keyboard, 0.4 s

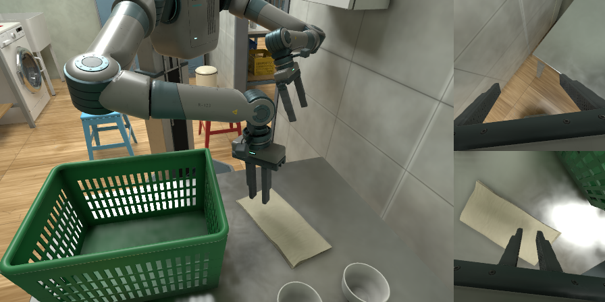R 90 515 526, 9 99 -7, -80 11 60, 30. L 267 437 892, 36 91 -21, -50 0 -86, 128. Camera 589, 0 57 82, 100 0 0

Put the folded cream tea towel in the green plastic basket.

R> a20 f7 w38 e17
